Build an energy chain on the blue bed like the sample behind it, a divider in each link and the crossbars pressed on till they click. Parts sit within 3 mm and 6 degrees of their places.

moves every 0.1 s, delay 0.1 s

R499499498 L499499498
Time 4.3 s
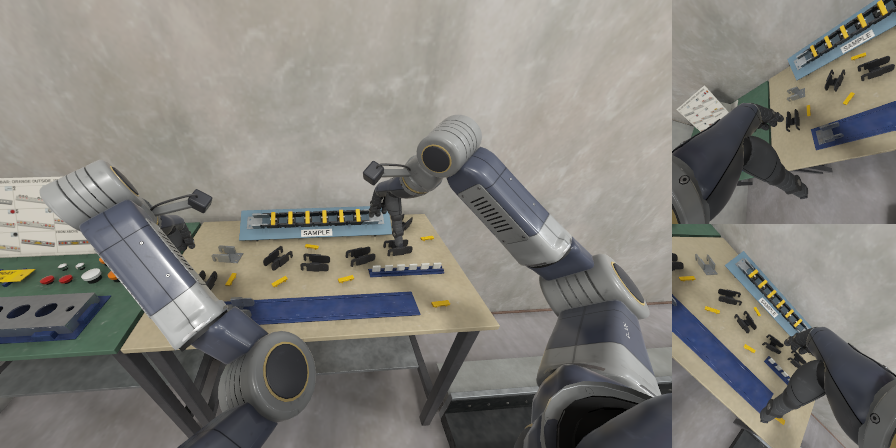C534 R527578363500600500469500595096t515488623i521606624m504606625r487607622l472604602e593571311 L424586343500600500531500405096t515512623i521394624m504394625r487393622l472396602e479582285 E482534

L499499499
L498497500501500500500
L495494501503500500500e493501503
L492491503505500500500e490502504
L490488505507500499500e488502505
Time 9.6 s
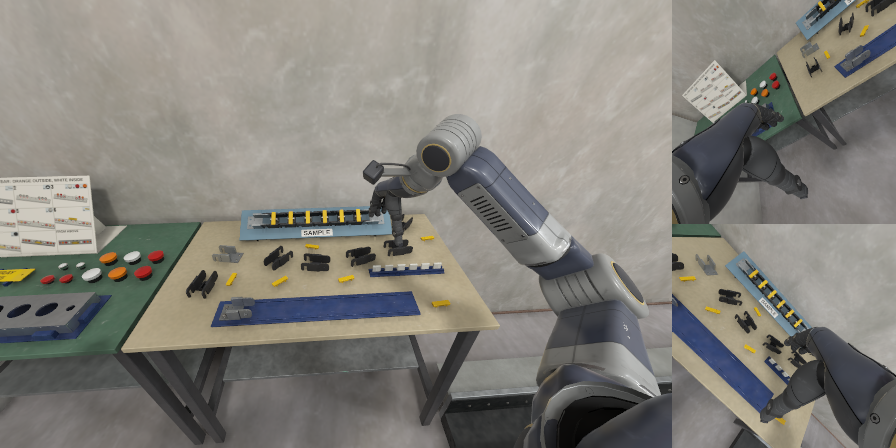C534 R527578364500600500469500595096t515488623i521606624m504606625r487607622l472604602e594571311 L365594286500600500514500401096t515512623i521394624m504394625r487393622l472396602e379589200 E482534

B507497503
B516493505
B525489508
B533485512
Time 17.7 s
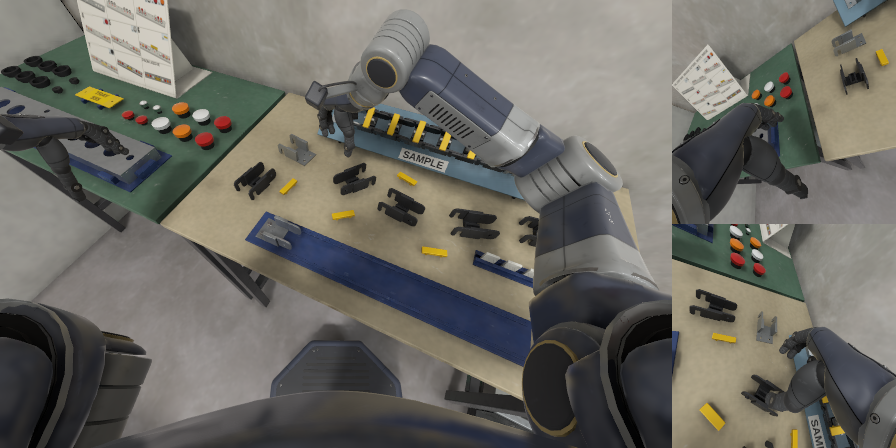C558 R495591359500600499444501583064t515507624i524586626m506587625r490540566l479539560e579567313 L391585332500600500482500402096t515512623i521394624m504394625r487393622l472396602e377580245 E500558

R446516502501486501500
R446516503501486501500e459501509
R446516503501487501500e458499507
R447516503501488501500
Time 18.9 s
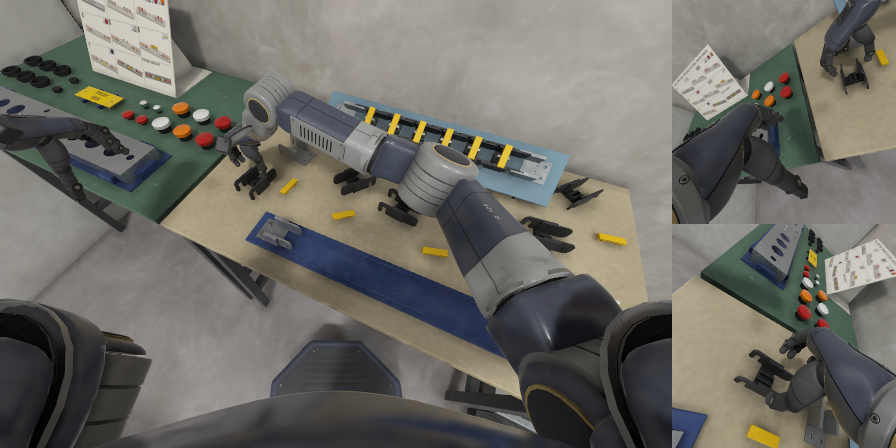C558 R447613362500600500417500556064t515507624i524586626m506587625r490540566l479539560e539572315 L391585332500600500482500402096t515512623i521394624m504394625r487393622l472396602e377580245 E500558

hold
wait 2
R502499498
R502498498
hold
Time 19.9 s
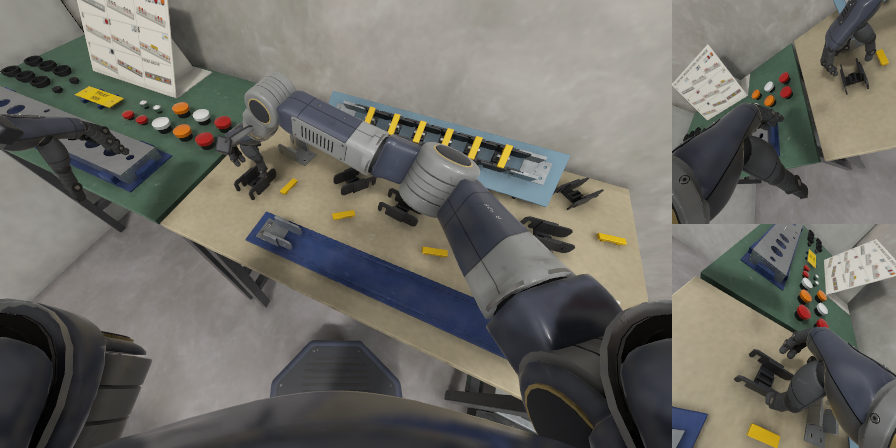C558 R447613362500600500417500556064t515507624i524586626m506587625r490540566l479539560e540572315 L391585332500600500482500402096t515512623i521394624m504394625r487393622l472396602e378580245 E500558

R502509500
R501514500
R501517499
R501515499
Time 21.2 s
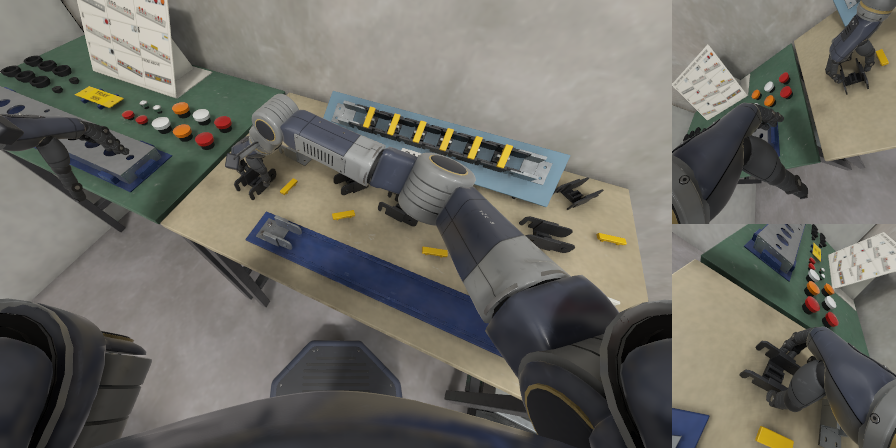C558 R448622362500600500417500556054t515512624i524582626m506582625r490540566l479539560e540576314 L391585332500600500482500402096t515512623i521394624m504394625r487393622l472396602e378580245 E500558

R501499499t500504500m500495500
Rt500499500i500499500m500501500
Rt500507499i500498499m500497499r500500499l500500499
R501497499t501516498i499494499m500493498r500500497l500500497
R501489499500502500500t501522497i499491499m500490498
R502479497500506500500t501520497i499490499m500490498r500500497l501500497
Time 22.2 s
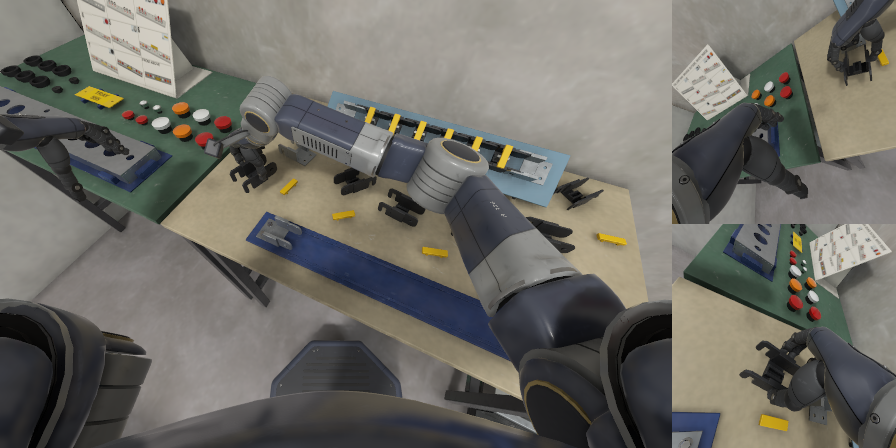C558 R452608356500600499436501577050t515514624i524580625m506579625r491540561l480539555e546569316 L391585332500600500482500402096t515512623i521394624m504394625r487393622l472396602e378580245 E500558

R536493453497540498500r500500497l500500498e506498501
R538498451497542499500e500500500
R538500450497542499500e494502499
R538501450497540499500r499501499l500501499e494492501
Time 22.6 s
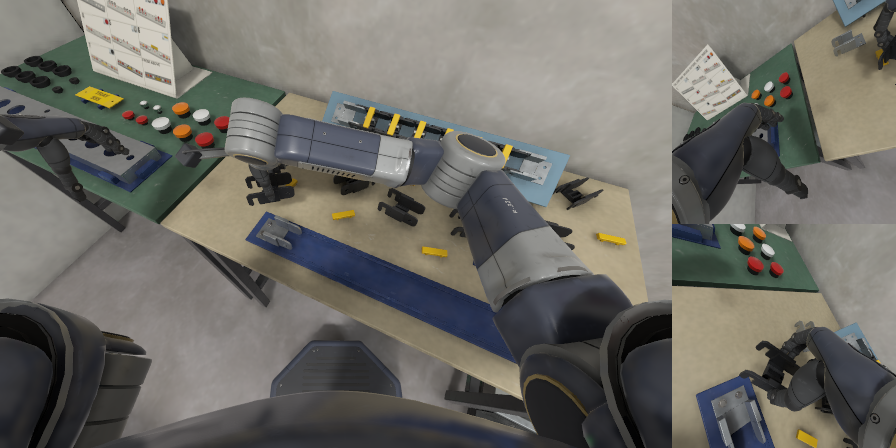C558 R465605339500600496483504598050t515514624i524579625m506579625r491540558l479539553e548569317 L391585332500600500482500402096t515512623i521394624m504394625r487393622l472396602e377580245 E500558

R535503454497534499500e497483503
R530506460497527499500e498479503
R521510472498518499500r500501499l500501499e501480503
R512513485498510499500e499487501
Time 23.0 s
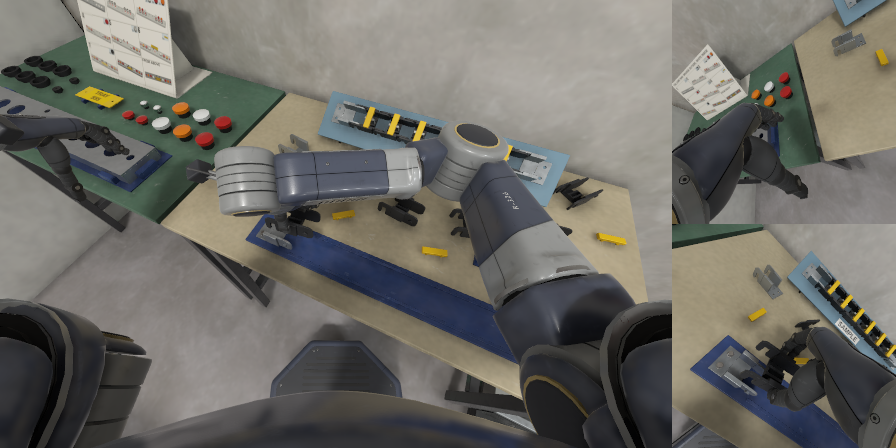C558 R481607318496600494537508593050t515514624i524579625m506579625r490541557l479540552e547562318 L391585332500600500482500402096t515512623i521394624m504394625r487393622l472396602e378580246 E500558

R505510494e501494501
Rr500502499l500501500
hold
hold
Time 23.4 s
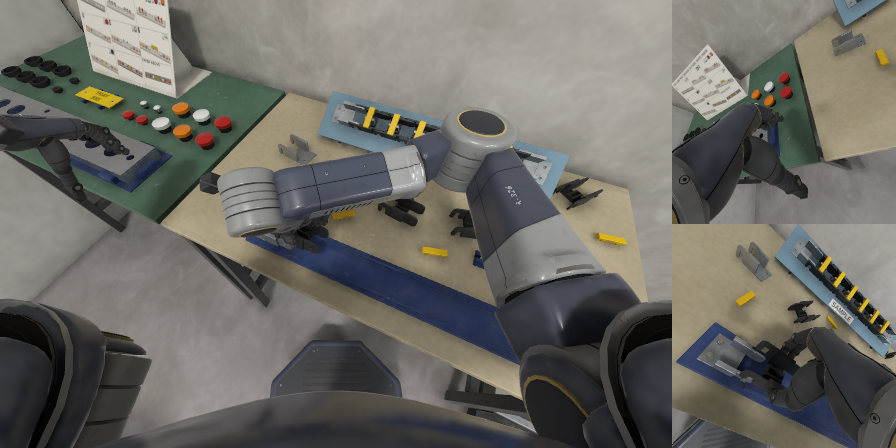C558 R483610316496600492542509590050t515514624i524579625m506579625r490542556l478541551e547560318 L391585332500600500482500402096t515512623i521394624m504394625r487393622l472396602e378580245 E500558

R501501500500500499500e498496500
R501503501499500498500e497493500
R501504500e498493500
R501503499e499494500
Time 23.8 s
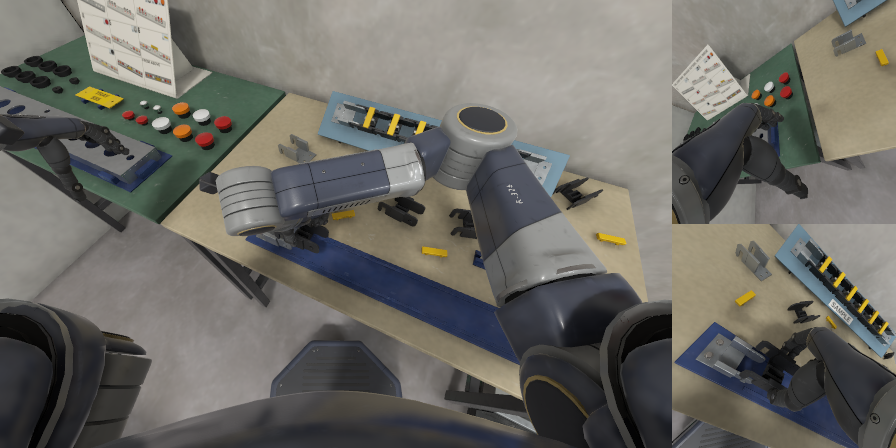C558 R483611316498600492542508590050t515514624i524579625m506579625r490543556l478542551e546559318 L391585332500600500482500402096t515512623i521394624m504394625r487393622l472396602e377580245 E500558

R501501498e498491500
R500501497501500500500e497491500
R500502497503500499500e494492500
R500503497504500498500e491492499
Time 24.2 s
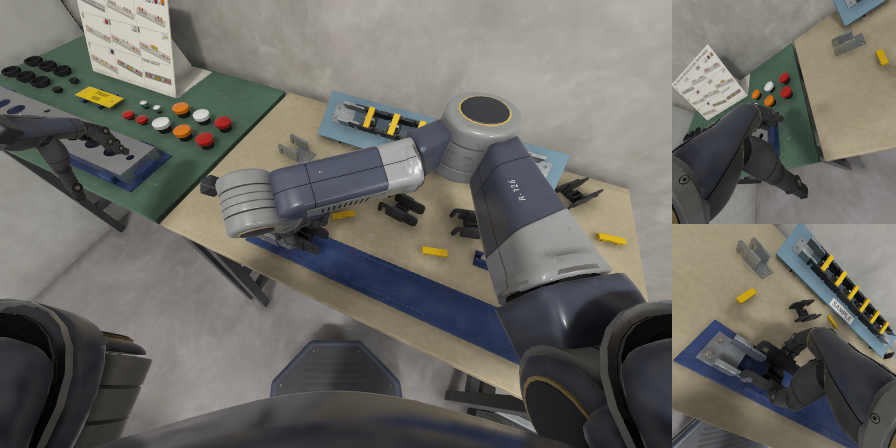C558 R482612316498600493542507590050t515514624i524580625m506579625r490543556l478542551e545554318 L391585332500600500482500402096t515512623i521394624m504394625r487393622l472396602e377580245 E500558

R500505497505499498500e489492498
R500508498505499498500e489492498
R501510498e494494499
R501512499e495497499
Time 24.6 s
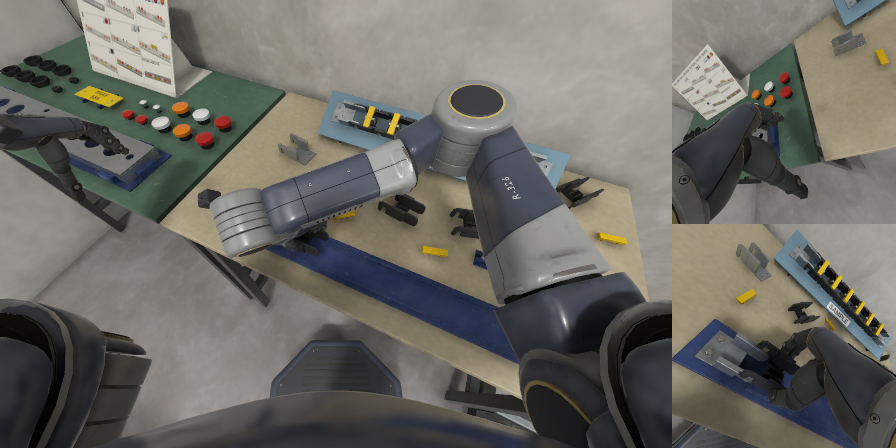C558 R482614315501600499542500591050t515514624i524579625m506579625r490543556l478542551e542551318 L391584332500600500482500402096t515512623i521394624m504394625r487393622l472396602e377579246 E500558

R501512499e496498499
R501509499e496497499
R501506499e497495499
R501504499e497495499
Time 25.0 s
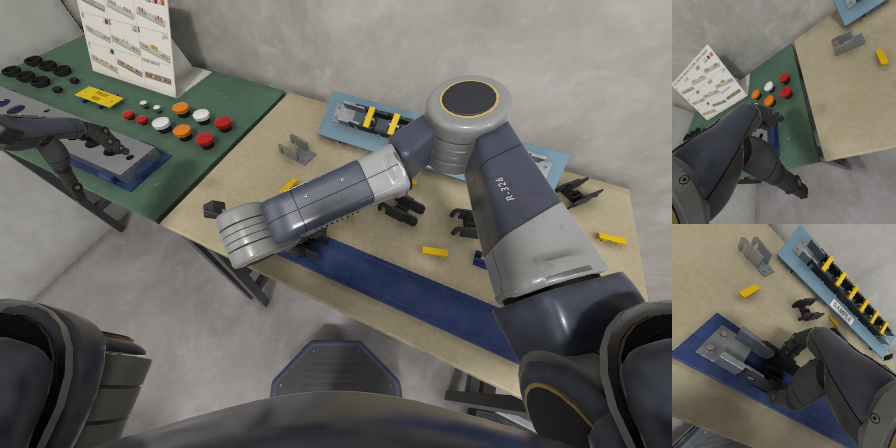C558 R482620315502600499542500591050t515514624i524579625m506579625r490543556l478542551e540550317 L391585332500600500482500402096t515512623i521394624m504394625r487393622l472396602e377580245 E500558

R501502499e497499499
Re500498500
hold
hold
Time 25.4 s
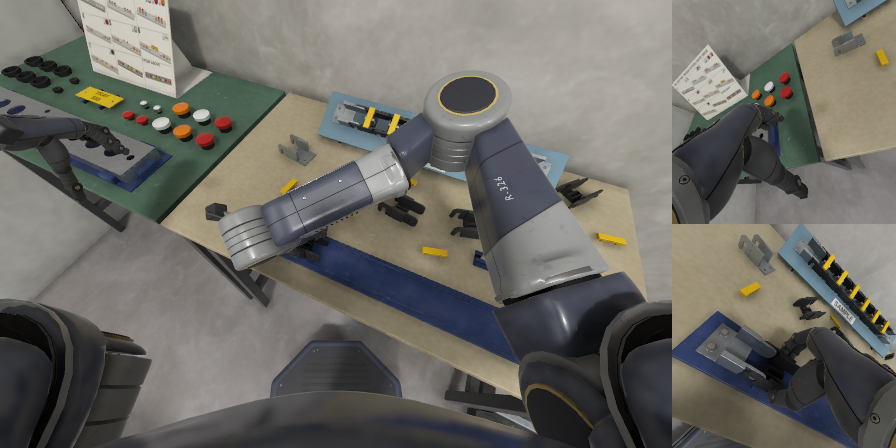C558 R482621315502600499542500591050t515514624i524579625m506579625r490543556l478542551e540548317 L391585332500600500482500402096t515512623i521394624m504394625r487393622l472396602e377580246 E500558

R501499499t501516498i500492499m500492498
Rt500505500i500497500m500497500
R501499499t500499500i500501500m500501500
Rt500498500i500502500m500502500
R501499499t500497500i500503500m500503500
Rt500496500i500504500m500504500
Rt500496500i500504500m500505500r500498504l501498503
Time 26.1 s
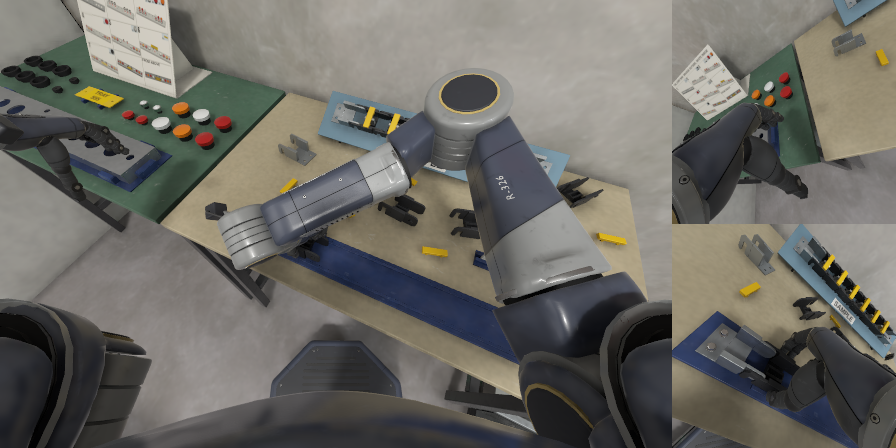C558 R482621315502600499542500591058t515509625i524583625m506583626r490543556l478542551e540548317 L391585332500600500482500402096t515512623i521394624m504394625r487393622l472396602e377580246 E500558

Rr500499504l500499503
R501498499r500498507l500499504
R501491499l500499502
R502482501r500500503l500500502e501482498
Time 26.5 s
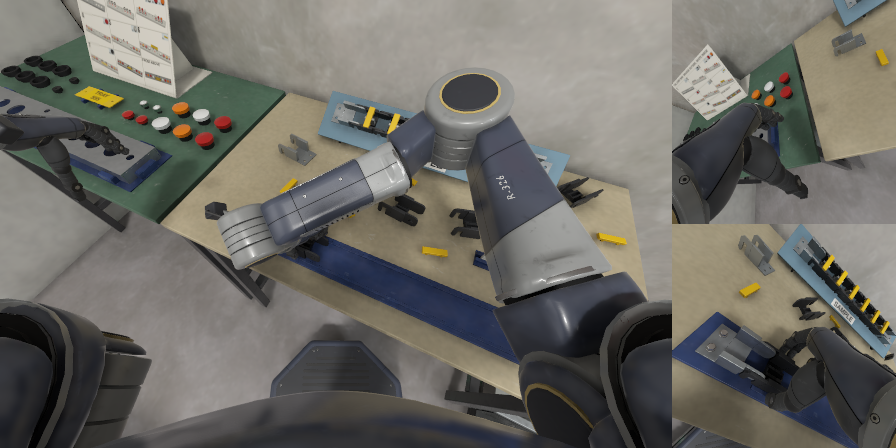C558 R482620315502600499542500591064t515507625i524586625m506586626r490541562l478541555e540548317 L391585332500600500482500402096t515512623i521394624m504394625r487393622l472396602e377580246 E500558

R508474511501494500500r500500502l500500502e515468498
R516471522500487500500r500500502e534468498
R525480534500481500500i500501500l500500502e554482499
R530490543500476501500r500500501e565494496
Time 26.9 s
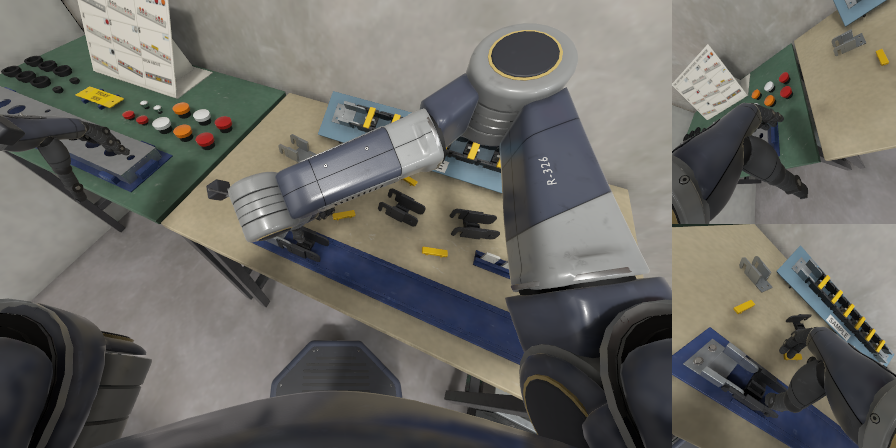C558 R487609323502600500529500596064t515507625i524586625m506587626r490540565l478540557e548537316 L391585332500600500482500402096t515512623i521394624m504394625r487393622l472396602e378580246 E500558

R532496547500473501500l501499502e569499491
R532499548500471501500r500500501e565502485
R531500548501471501500e559504481
R531500547501473501500e550507480
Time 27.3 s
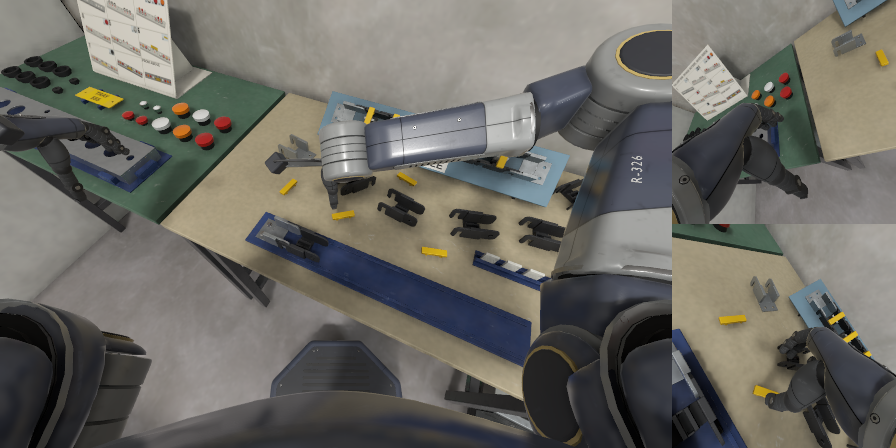C558 R502608346501600500483500599064t515507625i524586625m506587626r490540566l479539559e582536310 L391585332500600500482500402096t515512623i521394624m504394625r487393622l472396602e377580245 E500558

R529502542500478501500e536510484
R524506536500483501500e523512490
R515510523501489501500
R508511511501494501500
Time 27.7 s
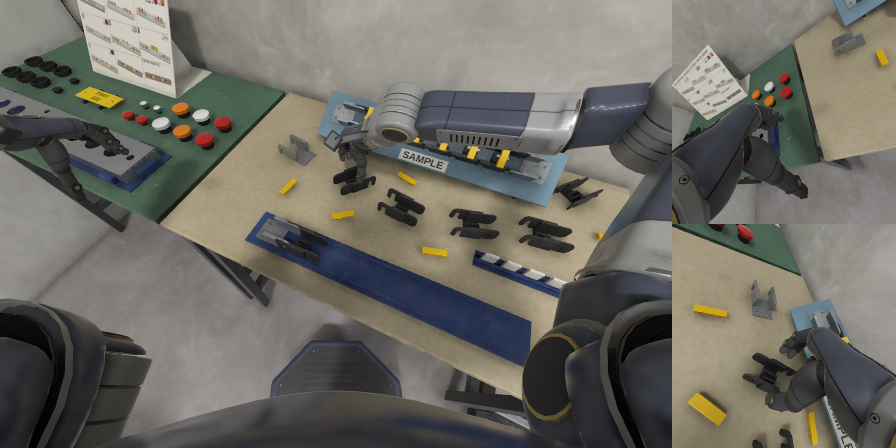C558 R511610361500600500459500591064t515507625i524586625m506587626r490540566l479539560e592539306 L391585332500600500482500402096t515512623i521394624m504394625r487393622l472396602e377580245 E500558

R504507503
hold
R500500499
hold
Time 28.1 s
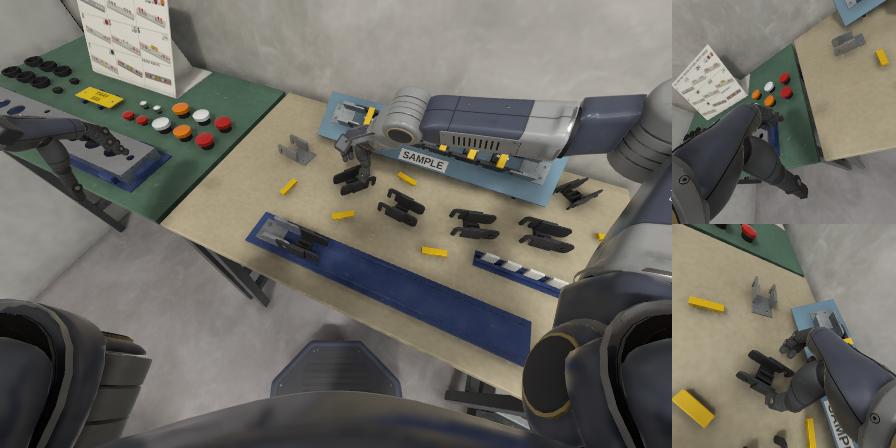C558 R512613363500600500455500590064t515507625i524586625m506587626r490540566l479539560e594542305 L391585332500600500482500402096t515512623i521394624m504394625r487393622l472396602e377580245 E500558

R501501499
R501506500
R500512500
R500516500
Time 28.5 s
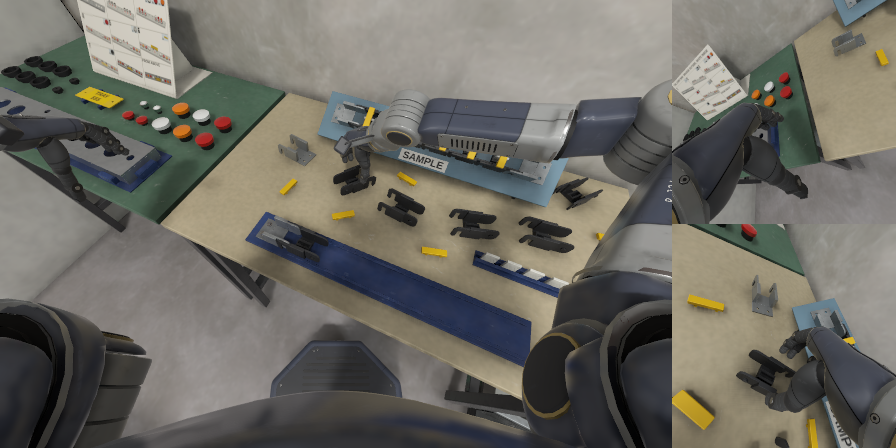C558 R512615363500600500456500590064t515507625i524586625m506587626r490540566l479539560e594543306 L391585332500600500482500402096t515512623i521394624m504394625r487393622l472396602e377580245 E500558

R501517500e497508503
R501513499
R500508499
R501504499
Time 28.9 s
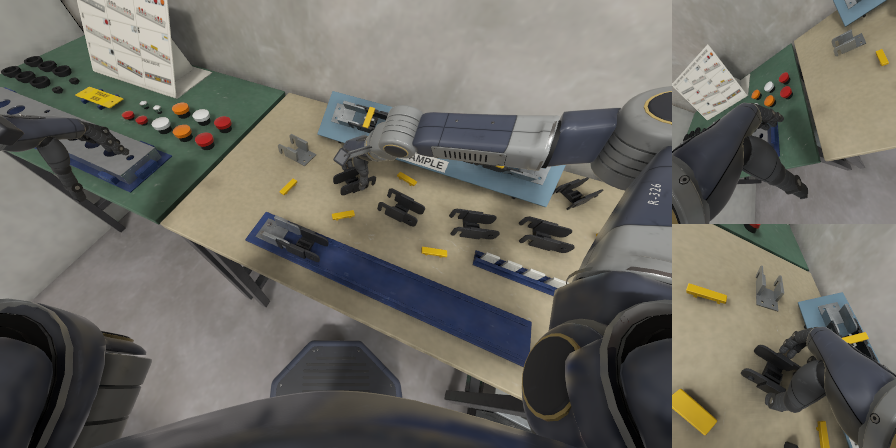C558 R512622363500600500456500590064t515507625i524586625m506587626r490540566l479539560e593547307 L391585332500600500482500402096t515512623i521394624m504394625r487393622l472396602e377580245 E500558

hold
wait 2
R501500499t500505500i500495500m500495500
R501501499
Ri500495500m500495500
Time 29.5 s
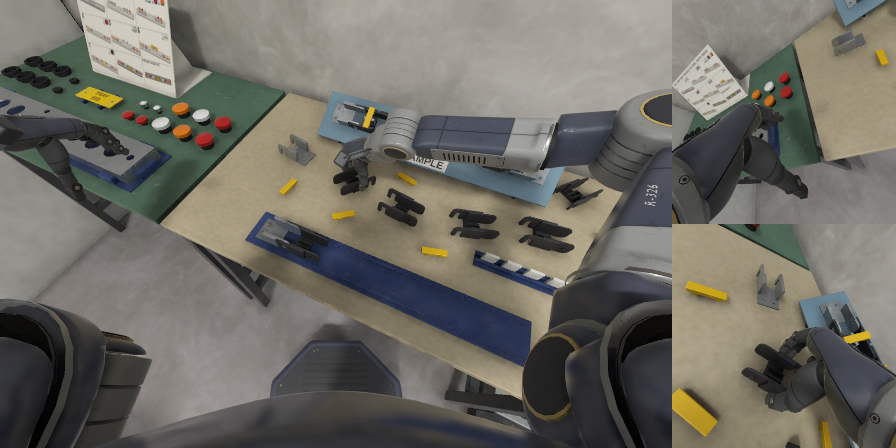C558 R512622363500600500456500590059t515509625i524584625m506584626r490540566l479539560e593548307 L391585332500600500482500402096t515512623i521394624m504394625r487393622l472396602e377580245 E500558

Rt499504500i500495500m500495500
Rt499504500i500495500m500495500
Rt500499500i499500500m500499500
Rt501508500i499498500m500497499r500500499l500500499
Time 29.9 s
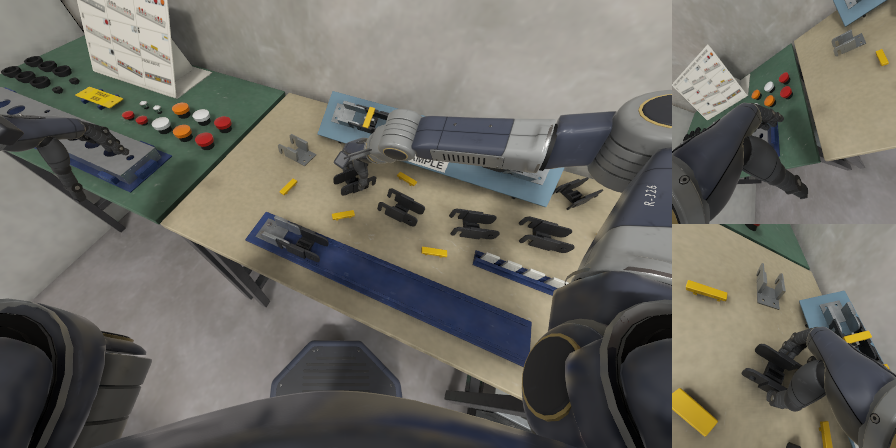C558 R512623363500600500456500590053t515511625i524579625m506580626r490540566l479539560e593548307 L391585332500600500482500402096t515512623i521394624m504394625r487393622l472396602e377580245 E500558

Rt501516498i499494499m500493498r500500497l500500497
Rt502522497i499490499m500491498
R501498499500499500500t501520497m500490498r500500497l501500497
R500490499500497500500t501521496i500488498m499488497r500500497
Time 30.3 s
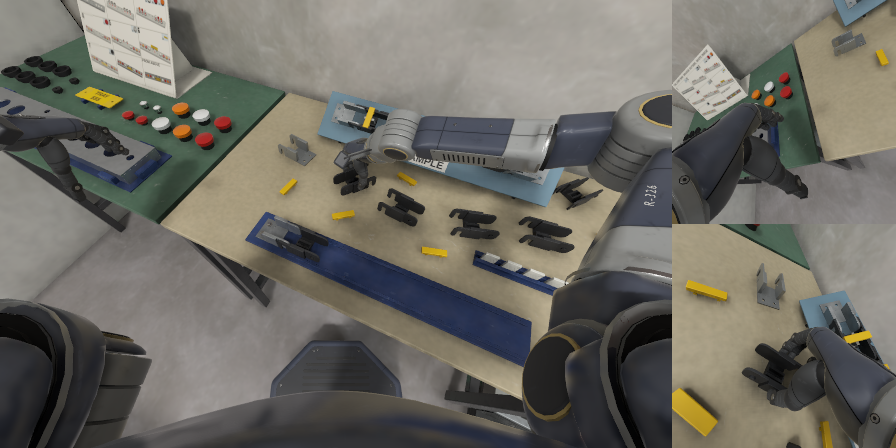C558 R512623363500600500456500590051t515513625i523579625m507579625r490540564l479539557e593548307 L391585332500600500482500402096t515512623i521394624m504394625r487393622l472396602e377580245 E500558

R500481497500493500500r500500497l501501498
R499471490499481499500r500500497l500500498
R497464483499469499500
R494468473499462499500i499490499r500500497l500500498
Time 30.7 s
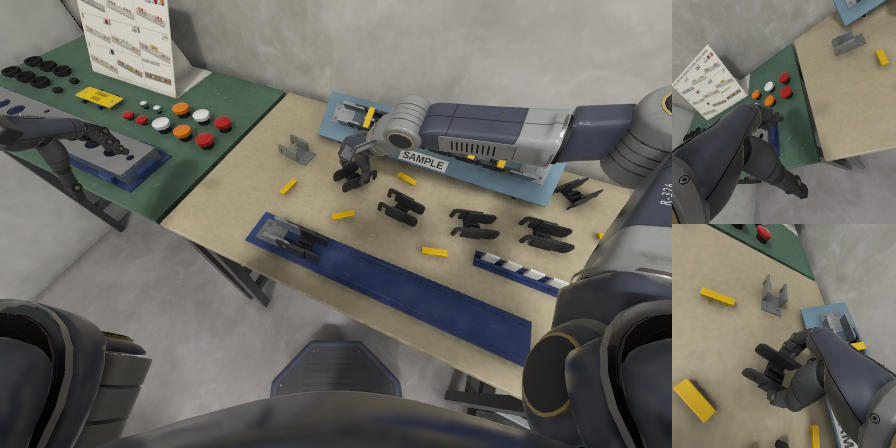C558 R512613360501600499438501578050t515513624i524578625m506578625r491540560l479540554e597544303 L391585332500600500482500402096t515512623i521394624m504394625r487393622l472396602e377580245 E500558

R492478465499458499500e508515496
R491489461499457499500e503521500
R491496461499457499500r499501499l500501499e497522504
R490499461499456499500e491520509
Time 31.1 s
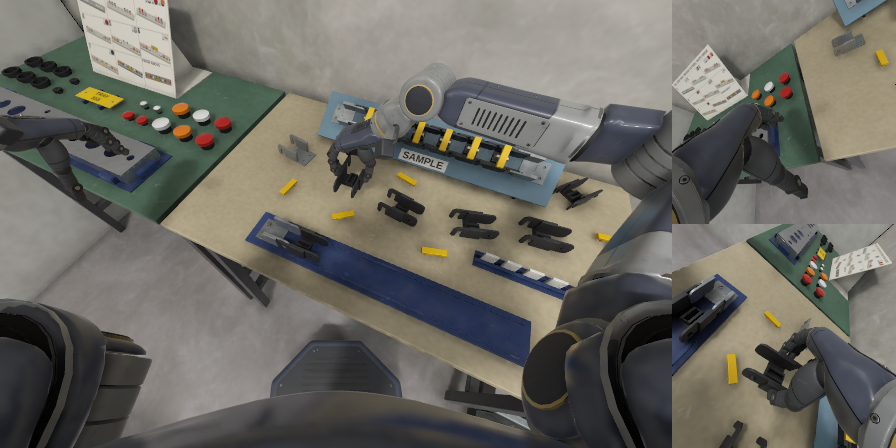C558 R508605348503600500406503535050t515513624i524579625m506578625r491540558l479540552e599549302 L391585332500600500482500402096t515512623i521394624m504394625r487393622l472396602e377580245 E500558

R490500461499456498500e486515511
R490500460499457498500r500501499l500501499e481512513
R490500459499457498500e478508514
R490500457500457498500e474504515
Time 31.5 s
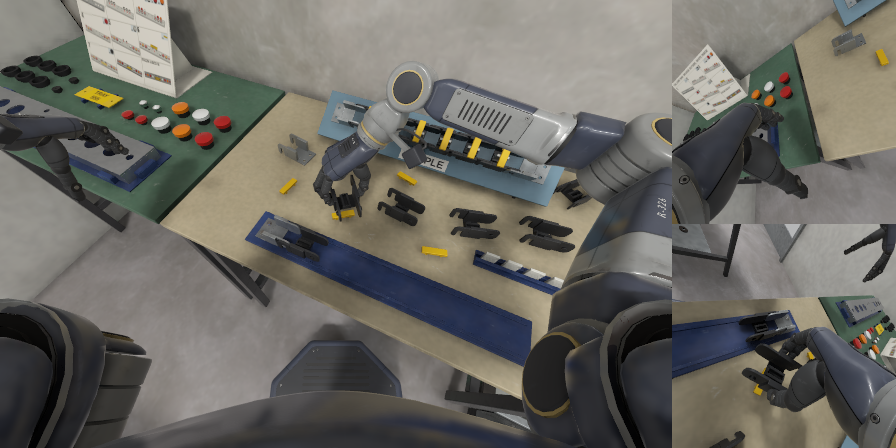C558 R504604331505600502405505471050t515513624i524579625m506578625r490541557l478541552e594555306 L391584332500600500482500402096t515512623i521394624m504394625r487393622l472396602e377580245 E500558

R490501456501458498500m500490498r500502499e474503514
R491504458501462499500e472505513
R492507462500469499500e477504510
R495511474500480499500
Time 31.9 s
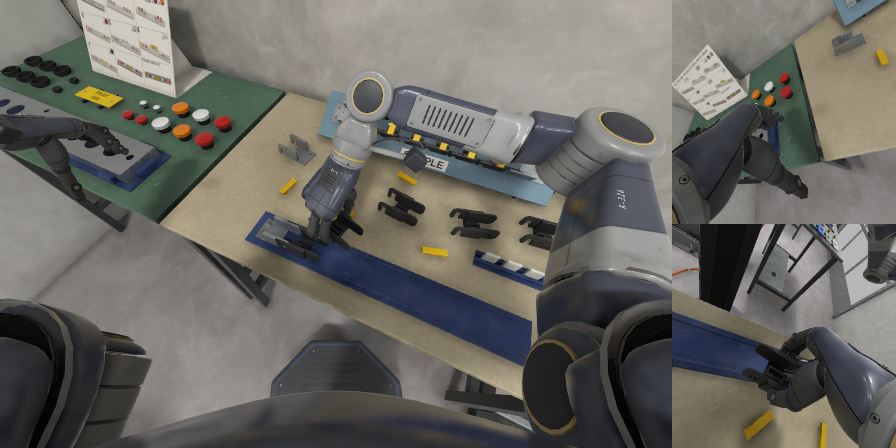C558 R499605314504600507440508420050t515513624i524579625m506579625r490543556l478542551e583557312 L391585332500600500482500402096t515512623i521394624m504394625r487393622l472396602e377580245 E500558

R499513487500489499500
R501508495
hold
hold
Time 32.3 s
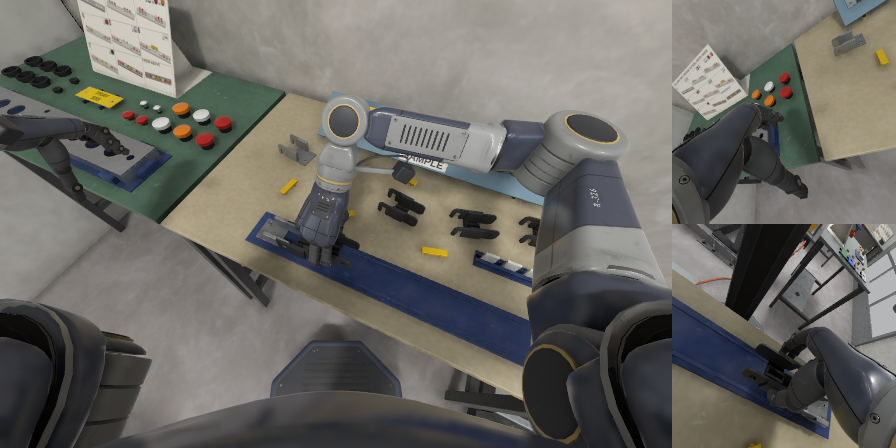C558 R498610306504600508458509410050t515513624i524579625m506579625r490543556l478542551e578559314 L391585332500600500482500402096t515512623i521394624m504394625r487393622l472396602e377580245 E500558

hold
R499502500499500500500
R498504500
R500504499499500501500
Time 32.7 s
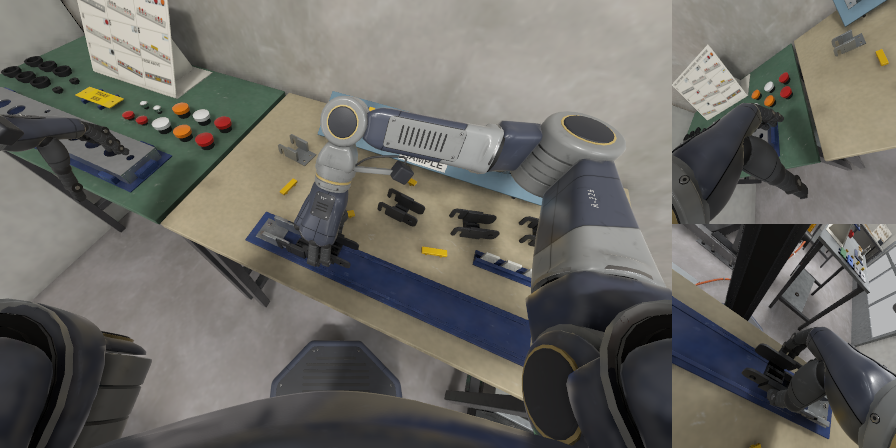C558 R497611307504600507458508410050t515513624i524579625m506579625r490543556l478542551e577560314 L391585332500600500482500402096t515512623i521394624m504394625r487393622l472396602e377580245 E500558

R501503500
R502502500
R502501500
R501502501498500501500
